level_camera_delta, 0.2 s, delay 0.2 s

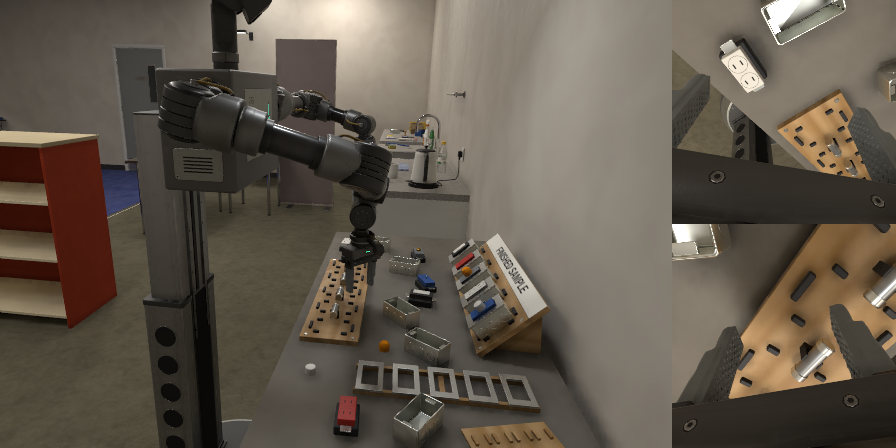R 82 534 1180, 0 100 0, -75 0 -66, 70. L 121 415 1718, 2 98 -18, 57 -16 -81, 110. Base. Camera 619, 1 29 96, 100 -2 0

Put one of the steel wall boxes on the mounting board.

R500500500500500500500 L529488486508551495500 B500500500
